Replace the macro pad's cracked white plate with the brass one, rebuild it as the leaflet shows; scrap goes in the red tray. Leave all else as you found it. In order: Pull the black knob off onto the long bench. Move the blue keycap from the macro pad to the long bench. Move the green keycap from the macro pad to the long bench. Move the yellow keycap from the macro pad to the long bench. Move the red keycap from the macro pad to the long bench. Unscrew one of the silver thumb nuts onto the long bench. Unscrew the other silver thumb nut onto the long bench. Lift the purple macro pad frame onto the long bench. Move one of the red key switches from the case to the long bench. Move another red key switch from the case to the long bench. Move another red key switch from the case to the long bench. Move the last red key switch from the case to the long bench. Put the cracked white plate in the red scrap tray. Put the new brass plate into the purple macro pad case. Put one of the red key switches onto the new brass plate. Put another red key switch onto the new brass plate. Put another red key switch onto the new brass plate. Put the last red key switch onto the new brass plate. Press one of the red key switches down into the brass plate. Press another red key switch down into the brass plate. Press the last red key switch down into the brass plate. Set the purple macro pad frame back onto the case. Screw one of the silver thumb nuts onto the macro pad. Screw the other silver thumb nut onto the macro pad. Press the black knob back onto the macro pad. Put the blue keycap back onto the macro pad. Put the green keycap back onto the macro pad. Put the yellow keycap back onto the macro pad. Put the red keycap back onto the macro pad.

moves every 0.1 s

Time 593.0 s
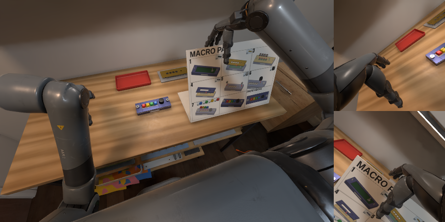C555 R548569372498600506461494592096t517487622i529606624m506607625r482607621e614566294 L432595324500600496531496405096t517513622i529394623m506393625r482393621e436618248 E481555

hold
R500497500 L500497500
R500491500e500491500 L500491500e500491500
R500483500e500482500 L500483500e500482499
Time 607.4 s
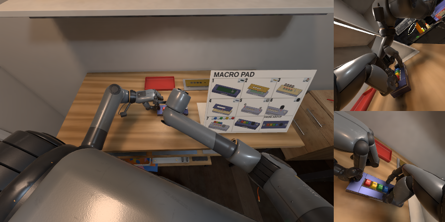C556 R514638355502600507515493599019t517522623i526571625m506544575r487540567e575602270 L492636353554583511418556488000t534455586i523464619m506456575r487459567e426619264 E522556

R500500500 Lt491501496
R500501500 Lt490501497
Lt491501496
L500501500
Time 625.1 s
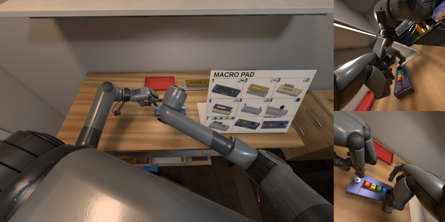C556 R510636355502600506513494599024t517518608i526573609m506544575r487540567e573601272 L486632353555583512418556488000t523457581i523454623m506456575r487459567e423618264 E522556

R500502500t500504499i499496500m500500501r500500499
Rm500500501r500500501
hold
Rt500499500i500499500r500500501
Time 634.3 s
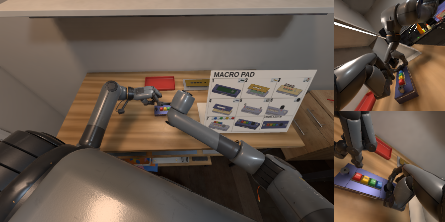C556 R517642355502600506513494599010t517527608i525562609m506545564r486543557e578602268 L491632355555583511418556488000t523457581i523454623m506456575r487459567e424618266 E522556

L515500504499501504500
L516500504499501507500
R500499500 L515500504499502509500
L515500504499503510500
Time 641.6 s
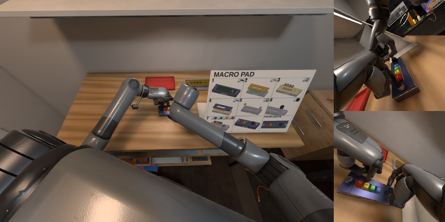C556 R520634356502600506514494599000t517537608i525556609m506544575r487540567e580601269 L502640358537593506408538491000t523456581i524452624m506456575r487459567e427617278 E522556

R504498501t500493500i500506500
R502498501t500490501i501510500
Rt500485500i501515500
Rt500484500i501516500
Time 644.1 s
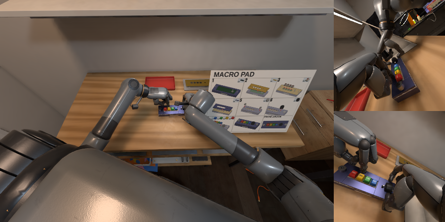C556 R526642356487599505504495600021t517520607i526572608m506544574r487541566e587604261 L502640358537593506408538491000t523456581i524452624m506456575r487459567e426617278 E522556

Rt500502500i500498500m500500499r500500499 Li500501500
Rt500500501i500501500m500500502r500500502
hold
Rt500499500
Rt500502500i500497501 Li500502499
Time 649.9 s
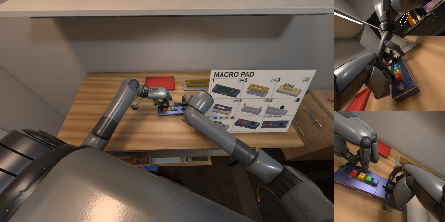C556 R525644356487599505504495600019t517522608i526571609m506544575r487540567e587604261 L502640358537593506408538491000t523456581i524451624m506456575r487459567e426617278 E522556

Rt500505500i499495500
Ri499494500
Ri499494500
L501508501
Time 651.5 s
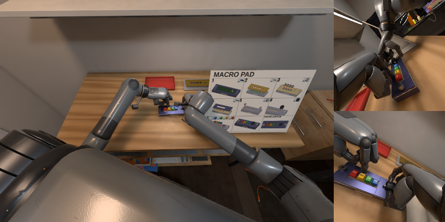C556 R525643356487599505504495600008t517528607i525562609m506544570r487541563e587604261 L502640358538592506408538491000t523456581i524452624m506456575r487459567e426617278 E522556

Rm500500497r500501498
Rt501503499r500501498
R500502501
Ri500496499
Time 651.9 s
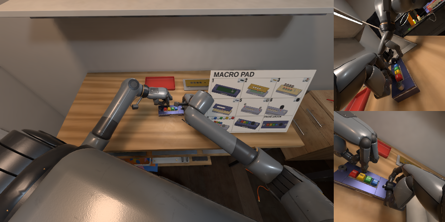C556 R525644357487599505504495600007t517529607i525562609m506544567r487542560e587604261 L502640358538592506408538491000t523456581i524452624m506456575r487459567e426617278 E522556

R500501501i500497499
R500499501t500502500
R500497501
R500495501
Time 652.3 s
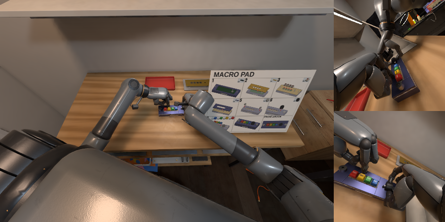C556 R525643356487599505504495600009t516528608i525564610m506544567r487542560e587603261 L502640358537593506408538491000t523456581i524451624m506456575r487459567e426617278 E522556

R500494502i499495498 L501508500
R501493502
R501493501
R501495501 L501507500
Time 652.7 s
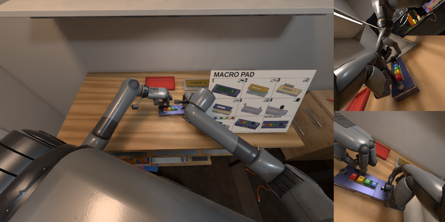C556 R525640357487599506504495600010t516527608i525563609m506544567r487542560e587603262 L502640358537593506408538491000t523456581i524451624m506456575r487459567e426617278 E522556

R501498501t501501499i500499499m500500502r500499502
Rt501502499i500499499m500500507r500499507
Rt501504498i500497498m500500505r500499504
Rt501504499m500500501r500501500
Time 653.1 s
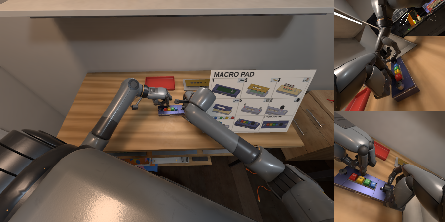C556 R526639356487599505504495600008t517529607i525562608m506543573r487540565e587603262 L501640358538592506408538491000t523456581i524451624m506456575r487459567e426617277 E522556

Ri500497499m500500497r500500497
Rr500500497
Rm500500497r500500497
R500501501
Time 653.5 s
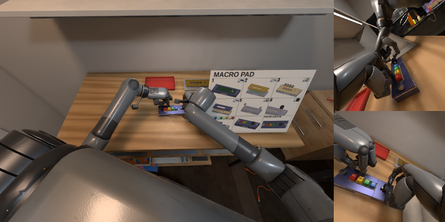C556 R525639357487599505504495600004t518531607i525560608m506544569r487541561e587603262 L501640358538592506408538491000t523456581i524451624m506456575r487459567e426617278 E522556

R499501501i500499500m500501498
Ri500501500
Rm500500501r500500501
Ri500501501r500500502 L501507501
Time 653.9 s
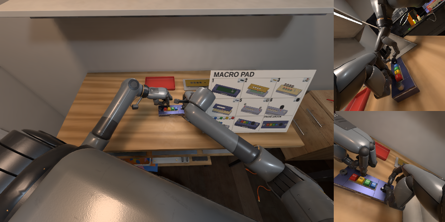C556 R525639357487599505504495600004t518531607i525561608m506544568r487541560e587603262 L502640358538592506408538491000t523456581i524451624m506456575r487459567e426617278 E522556

Ri500501501m500500502
Rt500499501i500501501m500500502r500500502
Rt499497501i500503501m500500504r500499503
Rt500495501i501504501m500500505r500499504
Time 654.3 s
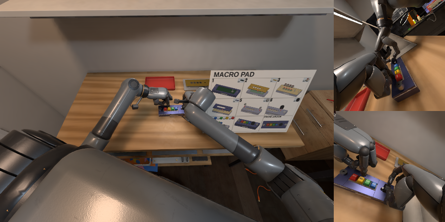C556 R525639357487599505504495600007t517530608i525563609m506544572r487540563e587603262 L502640358538592506408538491000t523456581i524451624m506456575r487459567e426617278 E522556

Ri501504500r500499504
Rt500497500
Rt500499500m500500501
R501502501t500495500i501505500
R500504501t500496500
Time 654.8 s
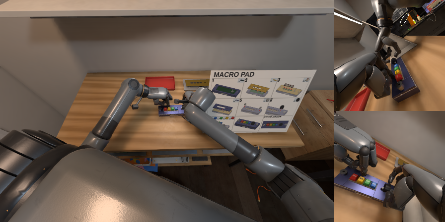C556 R525639357487599505504495600013t517526608i526567609m506544575r487540567e587603262 L502640358538592506408538491000t523456581i524451624m506456575r487459567e426617278 E522556

R500507500
R500509500i500501500
R501509501
R500508501
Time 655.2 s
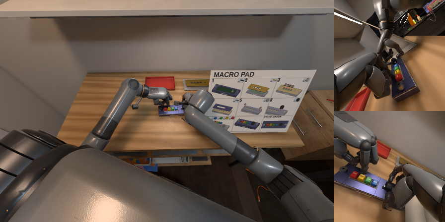C556 R525642356487599505504495600018t517523608i526570609m506544575r487540567e587604261 L502640358538592506408538491000t523456581i524451624m506456575r487459567e426617278 E522556

R500506501
R500504500
hold
R501502501 L501507500
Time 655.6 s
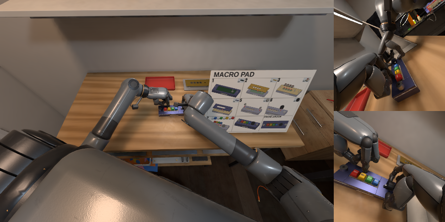C556 R525644356487599505504495600018t517523608i526570609m506544575r487540567e586604261 L502640358538592506408538491000t523456581i524451624m506456575r487459567e426617278 E522556

hold
R501501501
Rt500501500i500499500
Rt500505500i500495500
hold
Ri500495500
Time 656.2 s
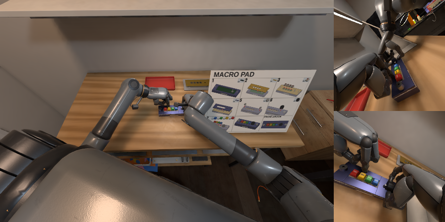C556 R525644356487599505504495600013t517526608i526567609m506544575r487540567e586604261 L502640358537593506408538491000t523456581i524451624m506456575r487459567e426617278 E522556

Ri500495500
Ri500495500
Rt500502500
Rt500504500i500495500
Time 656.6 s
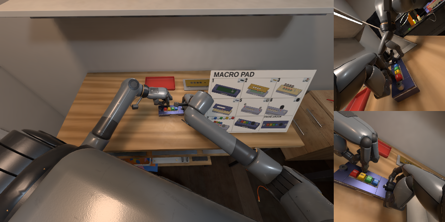C556 R525644356487599505504495600010t517527608i525563609m506544575r487540567e586604261 L502640358537593506408538491000t523456581i524451624m506456575r487459567e426617278 E522556

Rt500505500i499495500
Ri500499500
Rt500500499i500499499 L501508501
Rt501501499i500497498m500500499r500501499
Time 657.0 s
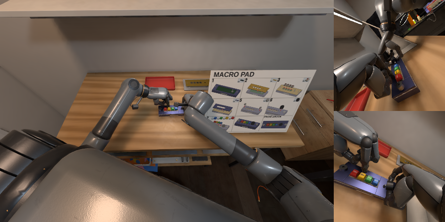C556 R525644356487599505504495600005t517530608i525561609m506544575r487540567e586604261 L502640358538592506408538491000t523456581i524452624m506456575r487459567e426617278 E522556

Rt501503498i500494497m500500497r500500497
Rt501500500i500499500m500500499r500500499 L501507500
Rt500505500i499495500m500500501r500500501 L501507500
hold
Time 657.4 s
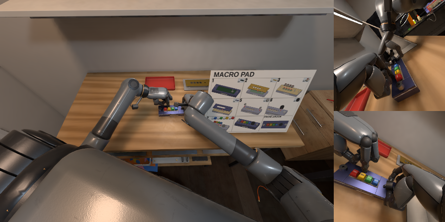C556 R525644356487599505504495600005t517530608i525559609m506544574r487540566e586604261 L502640358538592506408538491000t523456581i524451624m506456575r487459567e426617278 E522556

R500501501
Rt500504500i499495500
Rt500503500i499495500
Rt500503500
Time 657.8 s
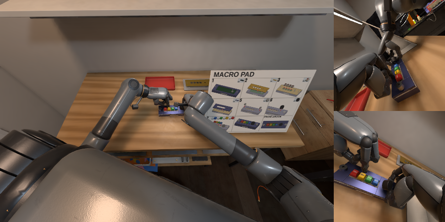C556 R525644356487599505504495600000t517535608i524552609m506544575r487540566e586604261 L502640358538592506408538491000t523456581i524452624m506456575r487459567e426617278 E522556

Rt500504500
Rt500504500
Rt500504500
Rt500504500
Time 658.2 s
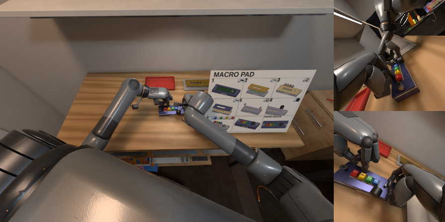C556 R525644356487599505504495600000t517539608i524551609m506544575r487540566e586604261 L502640358537593506408538491000t523456581i524452624m506456575r487459567e426617278 E522556

Rt501500499i500499499 L500508500
Rt501502498i500496498m500500499r500500499
Rt501504498i499494497m500500497r500500497
Rt501505498i500494497
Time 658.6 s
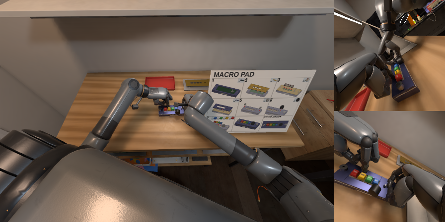C556 R525644356487599505504495600000t517539607i524550608m506544574r487540565e586604261 L502640358538592506408538491000t523456581i524452624m506456575r487459567e426617278 E522556

Rm500500497r500500497
Rt502504499m500500497r500500497
Rt502502499i500499499m500500497r500500497
Rt502504499i500496498m500500497r500500497
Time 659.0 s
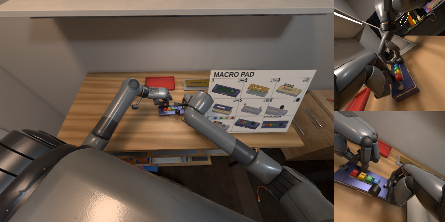C556 R525644356487599505504495600000t517542606i524547607m506544569r487540561e586604261 L502640358537593506408538491000t523456581i523453624m506456575r487459567e426617278 E522556

Ri500495497m500500497r500500497
Rm500500497
Rt502505498m500500497r500501498
Rm500500497r500501498
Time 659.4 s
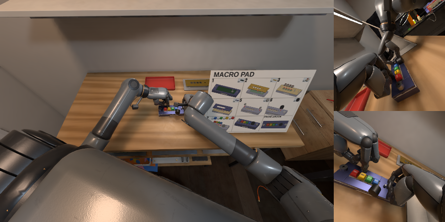C556 R525644356487599505504495600000t517543606i524547608m506544566r487541558e586604261 L502640358538592506408538491000t523456581i523453624m506456575r487459567e426617278 E522556

hold
Rm500501498r500501499
Rr500501499
Rr500501499
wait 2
Li500501499
hold
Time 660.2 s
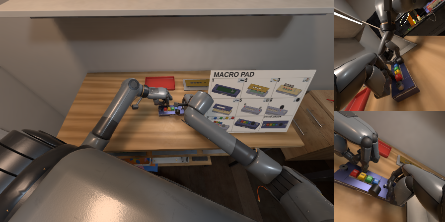C556 R525644356487599505504495600000t517543606i524547608m506545563r486543556e586604261 L502640358538592506408538491000t523456581i524453624m506456575r487459567e426617278 E522556

hold
Li500503499
Li500502500
L500507501i500503499
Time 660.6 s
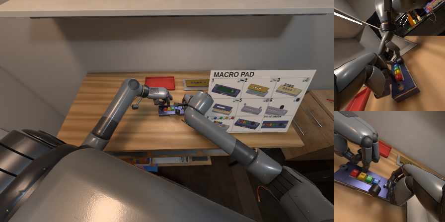C556 R525644356487599505504495600000t517543606i524547608m506545563r486543556e586604261 L502640358538592506408538491000t523456581i524453624m506456575r487459567e426617278 E522556

Li500504499
Li500503499
Li500502499
Li500502499
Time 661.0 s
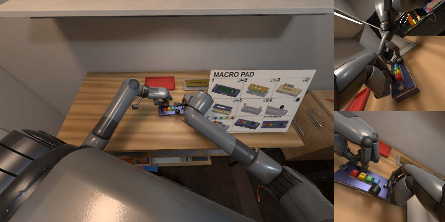C556 R525644356487599505504495600000t517543606i524547608m506545563r486543556e586604261 L502640358537593506408538491000t523456581i523453624m506456575r487459567e426617278 E522556

hold
L500507500i500501500
hold
hold
Li500502499
hold
hold
Li500501500
hold
hold
Li500502499
hold
hold
Li500501500
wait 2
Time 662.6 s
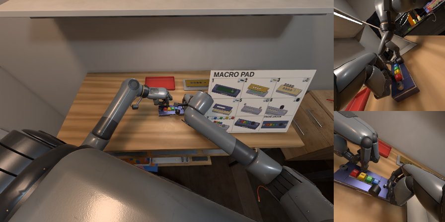C556 R525644356487599505504495600000t517543606i524547608m506545563r486543556e586604261 L502640358538592506408538491000t523457581i523453624m506456575r487459567e426617278 E522556

Li500502499
hold
hold
Li500501500
hold
hold
hold
Li500502499
hold
hold
Li500500499
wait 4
Li500499500
hold
hold
Li500498500
Li500498500
Li500497501
hold
Li500497501
Li500497500
hold
hold
Li500496501
hold
hold
Li500495501
hold
hold
hold
Li500495501
Li501494501
hold
hold
hold
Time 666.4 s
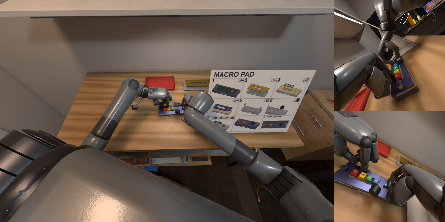C556 R525644356487599505504495600000t517543606i524547608m506545563r486543556e586604261 L501640358537593506408538491000t523456581i524451624m506456575r487459567e426617278 E522556

Li501494501
hold
Rt501499501i500503501m500500501r500500501
Rm500499505r500499505
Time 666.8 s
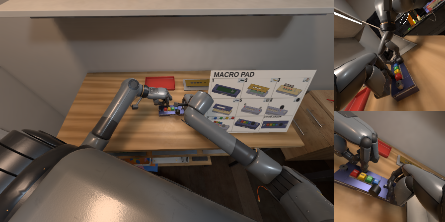C556 R525644356487599505504495600000t516543607i524548608m506545564r486543557e586604261 L501640358537593506408538491000t523456581i524451624m506456575r487459567e426617278 E522556

R501499501m500499507r500498507 L502506500i500495501
R501496500t501502499i500499499m500499507 L502505500
R500492500t501501499i500499499r500499504 L502503500
R500488500t501500500i500501500m500500504r500500503 L501501500
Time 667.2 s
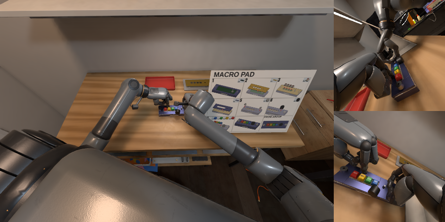C556 R525641356487599505504495600000t517542607i524549608m506544571r487540564e586604261 L502640358537593506408538491000t523456581i524451624m506456575r487459567e426617277 E522556

R498487499500502498500t501494501i501507501m500500504r500500503 L501499500
R496488497500504496500t501498501i501505501r500500503 L500497500
R492489495501507495500t501494501i501507501 L499495500i500495501
R491490493501508494500t500497500i500503500 L499494500i500501500
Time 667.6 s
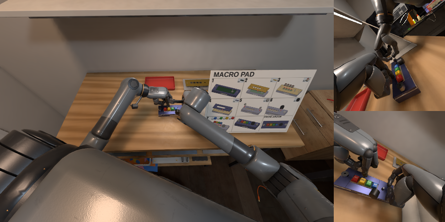C556 R523636354493600507512494599000t518538608i525556609m506544575r487540567e584603262 L501639358537593506408537491000t523456581i524451625m506456575r487459567e426617277 E522556

R489494493500510494500t500493500i501506500 L499494500i500502499
R489498493499512496500i500504500 L498494500
R489501492499513497500t500495500i501505500 L497495500
R489502491499513497500t500497500i500502500 L497496500i500501500
